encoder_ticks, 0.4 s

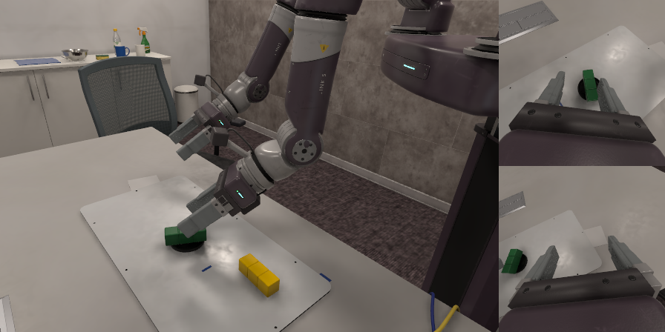R joints -10 45 76 35 153 33 13, 592 -37 838, 73 38 -57, 46 -89 0, 94. L joints -4 37 84 55 15 -47 170, 501 200 806, 77 13 -62, 8 -99 -12, 62. Torso joints 773. Camera 366 650 1132, 8 -89 -44, -99 -10 3
1930,2555,2913,2447,3792,2418,2198,94,2002,2465,3005,2674,2217,1508,3981,62,773

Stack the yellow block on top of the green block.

1929,2576,2908,2433,3795,2420,2195,94,2131,2449,3010,2749,1941,1444,3926,62,781
